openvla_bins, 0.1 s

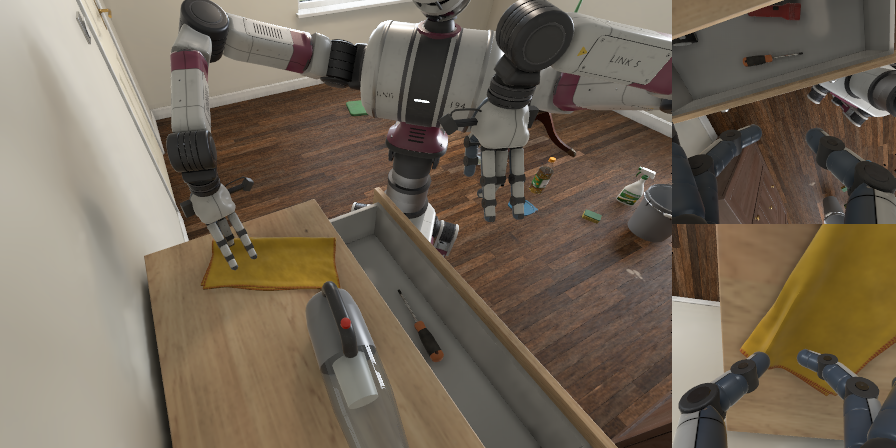R -261 28 792, 0 69 72, 63 56 -54, 24, tips 0 -22 144, 23 102 129, 0 20 146, -23 102 129. L 249 -80 602, 0 69 72, -11 -72 69, 40, tips 0 30 145, 23 -101 131, 0 -28 146, -23 -101 131. Camera 826, 0 -69 -73

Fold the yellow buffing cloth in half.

127 127 130 128 148 149 56 128 128 128 128 128 128 128 128 128 128 128 128 128 128 128 128 128 128 82 128 128 128 128 128 128 128 128 128 128 128 128
